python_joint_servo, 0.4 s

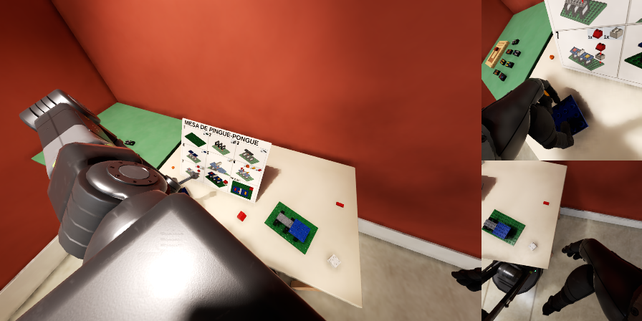R joints 67 80 -65 110 -80 84 -144, 332 -329 309, -57 29 -77, 82 8 -57, 96, tips 15 -12 123, 21 106 124, 4 106 125, -13 107 122, -28 104 102. L joints 43 88 -118 120 5 -61 157, 125 485 28, -3 -10 -99, -28 -95 10, 24, tips 16 -20 107, 17 -72 107, 6 -45 63, -10 -42 56, -22 -42 51. Torso joints 398. Base. Head 40 52. Camera 47 49 722, 47 39 -79, 64 -77 0
right.servo_j([1.167, 1.388, -1.131, 1.928, -1.396, 1.461, -2.508])
right.gripper.move(0.096)
right.move_thumb(0.015, -0.012, 0.123)
right.move_index(0.021, 0.106, 0.124)
right.move_middle(0.004, 0.106, 0.125)
right.move_ring(-0.013, 0.107, 0.122)
right.move_little(-0.028, 0.104, 0.102)
left.servo_j([0.747, 1.544, -2.063, 2.098, 0.092, -1.072, 2.738])
left.gripper.move(0.024)
left.move_thumb(0.016, -0.020, 0.107)
left.move_index(0.017, -0.072, 0.107)
left.move_middle(0.006, -0.045, 0.063)
left.move_ring(-0.010, -0.042, 0.056)
left.move_little(-0.022, -0.042, 0.051)
torso.move(0.398)
base.move(0.000, 0.000, 0.000)
head.move(0.697, 0.908)

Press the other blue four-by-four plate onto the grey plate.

left.servo_j([0.769, 1.591, -2.020, 2.230, 0.112, -1.156, 2.647])
left.gripper.move(0.009)
left.move_thumb(0.016, -0.028, 0.105)
left.move_index(0.018, -0.064, 0.104)
